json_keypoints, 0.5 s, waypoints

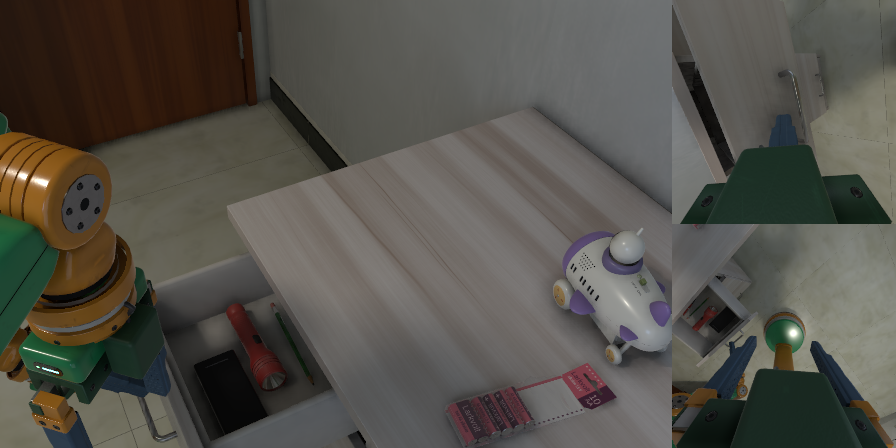R 327 37 434, 0 0 -100, 0 -100 0, 80. L 127 281 67, 61 38 -69, -59 -37 -72, 0. Camera 560 -192 902, -22 70 -67, 95 30 0
{"right": {"points": [327.3, 37.1, 553.5, 327.0, 86.9, 433.4, 327.1, -13.1, 433.6]}, "left": {"points": [54.2, 234.9, 150.3, 121.4, 277.1, 59.8, 133.2, 284.5, 74.1]}}

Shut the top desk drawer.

{"right": {"points": [327.2, 37.1, 553.5, 327.0, 87.0, 433.4, 327.1, -13.0, 433.5]}, "left": {"points": [56.1, 235.9, 147.9, 123.2, 278.1, 57.2, 135.0, 285.5, 71.7]}}
